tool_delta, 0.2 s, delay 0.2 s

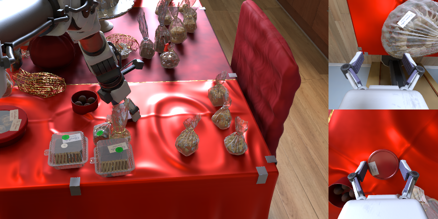R -86 691 845, 24 94 24, 70 0 -71, 82. L -759 503 651, 0 100 0, 99 0 11, 96. Camera 704, 2 63 78, 100 -4 0

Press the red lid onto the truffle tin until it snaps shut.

R506499484500500500490 L500500500500500500500
